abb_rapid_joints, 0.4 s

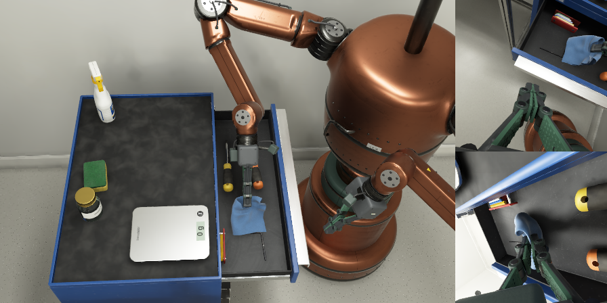R joints 96 81 -114 137 30 -29 157, 562 -145 67, 46 45 -77, -54 -54 -64, 3. L joints 65 62 -43 144 73 -90 56, 515 115 163, 36 -24 -90, -57 -82 0, 0. Torso joints 301. Camera 1183 295 1369, -45 -38 -81, -67 74 2
T_ROB_R: MoveAbsJ [95.8,80.7,-114.4,136.7,29.8,-28.6,156.6], vmax, fine, tool0;
T_ROB_R: g_MoveTo 3.4;
T_ROB_L: MoveAbsJ [65.2,62.4,-42.6,144.0,73.0,-90.1,55.6], vmax, fine, tool0;
T_ROB_L: g_MoveTo 0.0;
Set_torso [300.9];

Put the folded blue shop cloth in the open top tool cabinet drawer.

T_ROB_R: MoveAbsJ [89.6,83.4,-113.5,137.7,23.3,-27.9,157.3], vmax, fine, tool0;
T_ROB_R: g_MoveTo 5.0;
T_ROB_L: g_MoveTo 0.1;
